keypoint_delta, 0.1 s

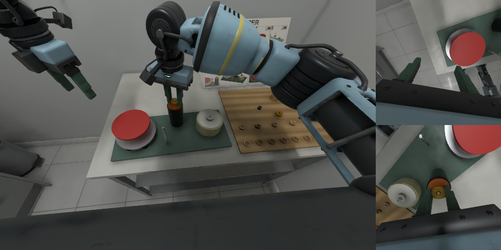R -46 301 320, -1 100 -1, -93 -1 36, 27. L -303 226 282, 0 100 0, 92 0 -40, 76. Base. Head -5 54. Camera 449, 0 81 58, 100 0 0

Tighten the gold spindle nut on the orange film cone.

R499500500490500489514500511 L500500500 B500500500
